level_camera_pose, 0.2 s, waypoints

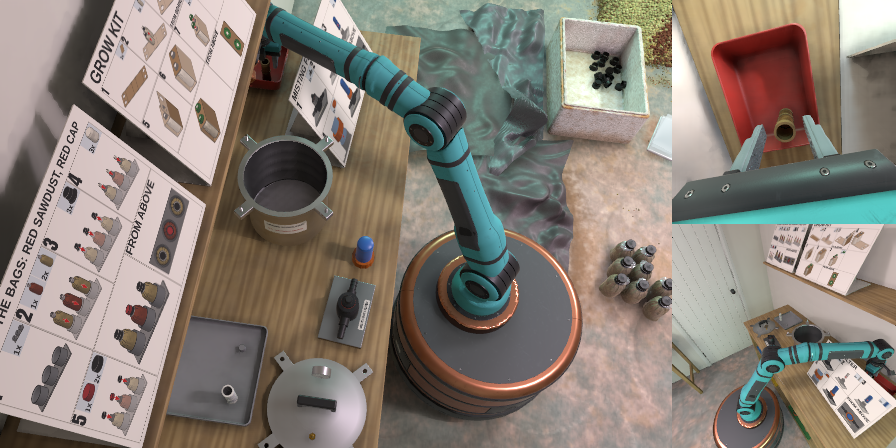R -177 1466 1262, 2 99 14, 99 0 -14, 52. Base. Camera 1546, 2 89 45, 100 -2 0
R456866565502599514599500486052 B500500500

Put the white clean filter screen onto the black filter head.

R456859565502599515599500486052
